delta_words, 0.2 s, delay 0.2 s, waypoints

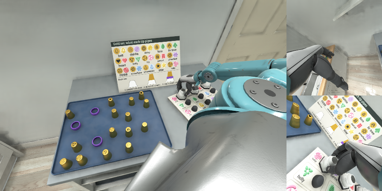R 229 521 534, 0 100 0, -51 0 86, 31, tips 16 22 125, 22 69 126, 4 68 126. L -506 -24 28, 0 100 0, 79 0 -62, 96, tips 15 12 123, 21 -106 124, 4 -106 125. Base. Head -52 46. Camera 1403, 0 72 69, 100 0 0

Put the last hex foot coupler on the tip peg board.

R right 2 away 2 close 15t501518496i499488497m501495498 L up 1 near 1 tipaway 0 B500500500
